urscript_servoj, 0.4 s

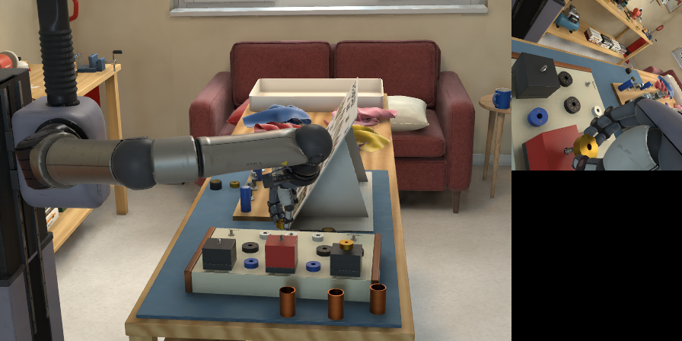R joints 103 40 77 61 -42 -97 -97, 522 -166 149, 0 1 -100, -50 87 1, 19, tips 13 24 104, 19 55 105, 5 55 105, -9 37 46. Torso joints 731. Base. Camera 664 -1568 718, -13 94 -31, 99 13 -3
servoj([1.8062, 0.7039, 1.3495, 1.0728, -0.7299, -1.6944, -1.6931])
rq_move(195)
set_thumb([0.013, 0.024, 0.104])
set_index([0.019, 0.055, 0.105])
set_middle([0.005, 0.055, 0.105])
set_ring([-0.009, 0.037, 0.046])
set_torso([0.731])
set_base([0.000, 0.000, 0.0000])

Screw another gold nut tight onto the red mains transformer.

servoj([1.8066, 0.7036, 1.3452, 1.0791, -0.7355, -1.6889, -1.6916])
rq_move(241)
set_thumb([0.015, 0.041, 0.099])
set_index([0.019, 0.047, 0.103])
set_middle([0.005, 0.047, 0.102])
